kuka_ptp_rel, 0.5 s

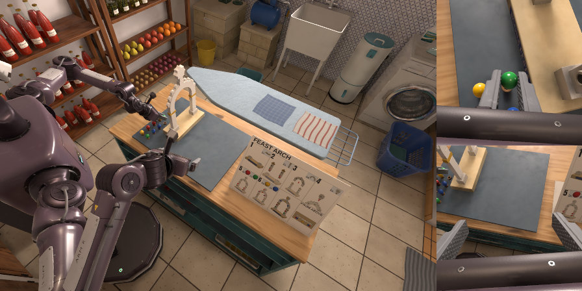R joints 59 105 -21 138 -61 25 -67, 412 -253 372, 58 41 -71, 57 -82 0, 110. L joints 69 58 -87 115 -51 -47 -49, 547 208 75, 64 3 -77, 5 -100 1, 20. Torso joints 780. Base. Camera 254 -610 968, 39 44 -81, 80 -60 6

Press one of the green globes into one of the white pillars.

L: PTP_REL {A1 -3.37, A2 5.21, A3 3.37, A4 1.46, A5 6.73, A6 8.47, A7 8.20}
L: GRIP(0.3)
